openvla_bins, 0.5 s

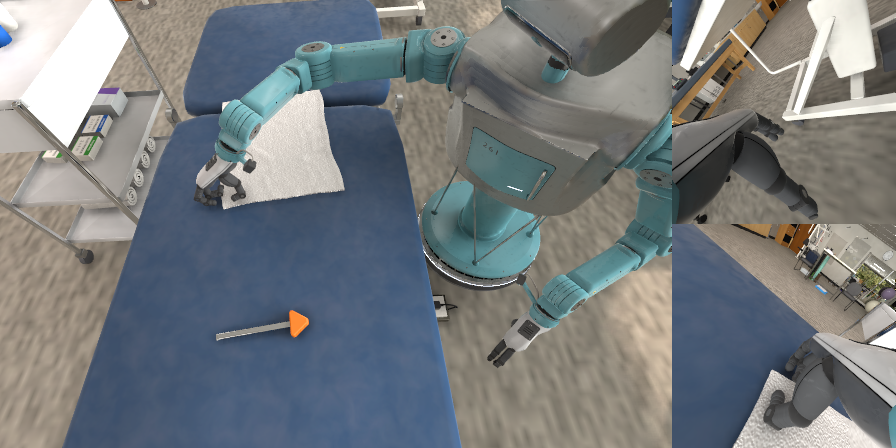R -272 -51 821, 12 65 75, -98 21 -3, 21, tips 16 22 106, 17 73 108, 6 44 74. L 455 321 903, 6 52 85, 68 -64 35, 96, tips 15 12 123, 21 -106 124, 4 -106 125. Camera 1402, -5 -53 -85

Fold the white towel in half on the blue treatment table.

134 127 129 128 128 128 31 129 134 126 129 122 126 128 128 125 128 128 128 128 128 128 255 128 128 128 128 128 128 128 128 128
